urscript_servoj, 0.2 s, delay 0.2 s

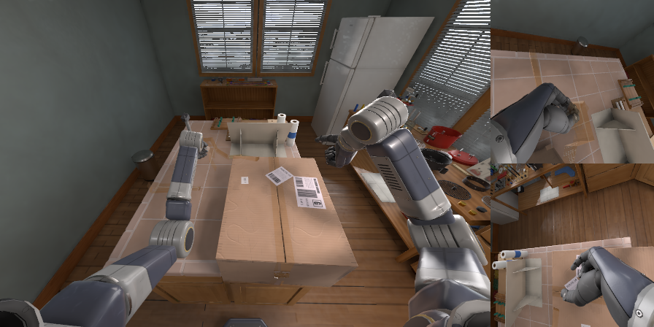R joints 45 73 -49 105 46 -111 162, 562 -265 1355, 80 35 -49, -12 -70 -70, 28, tips 15 17 125, 15 76 125, 7 43 74, -10 41 66, -22 39 59. L joints -4 54 2 58 -14 -68 115, 769 193 1212, 76 -42 -50, -14 -85 50, 0, tips 16 -41 123, 21 -50 126, 4 -49 125, -12 -47 122, -27 -49 109. Torso joints 803. Base. Head 0 41. Camera 120 -6 1672, 75 0 -66, 0 -100 0
servoj([0.7826, 1.2707, -0.8504, 1.8263, 0.7960, -1.9425, 2.8252]) # right
rq_move(180) # right
set_thumb([0.015, 0.017, 0.125]) # right
set_index([0.015, 0.076, 0.125]) # right
set_middle([0.007, 0.043, 0.074]) # right
set_ring([-0.010, 0.041, 0.066]) # right
set_little([-0.022, 0.039, 0.059]) # right
servoj([-0.0714, 0.9460, 0.0341, 1.0110, -0.2524, -1.1848, 2.0054]) # left
rq_move(255) # left
set_thumb([0.016, -0.041, 0.123]) # left
set_index([0.021, -0.050, 0.126]) # left
set_middle([0.004, -0.049, 0.125]) # left
set_ring([-0.012, -0.047, 0.122]) # left
set_little([-0.027, -0.049, 0.109]) # left
set_torso([0.803])
set_base([0.000, 0.000, 0.0000])
set_head([0.0007, 0.7214])

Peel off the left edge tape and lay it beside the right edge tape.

servoj([0.7894, 1.2669, -0.8510, 1.8174, 0.7952, -1.9327, 2.8142]) # right
set_thumb([0.015, 0.018, 0.124]) # right
set_ring([-0.010, 0.041, 0.065]) # right
set_little([-0.021, 0.039, 0.060]) # right
servoj([-0.0764, 0.9525, 0.0312, 0.9973, -0.2575, -1.1807, 2.0135]) # left
set_thumb([0.019, -0.076, 0.103]) # left
set_index([0.018, -0.024, 0.112]) # left
set_middle([0.005, -0.041, 0.121]) # left
set_ring([-0.011, -0.043, 0.120]) # left
set_base([-0.005, 0.109, -0.1886])
set_head([0.0006, 0.7200])
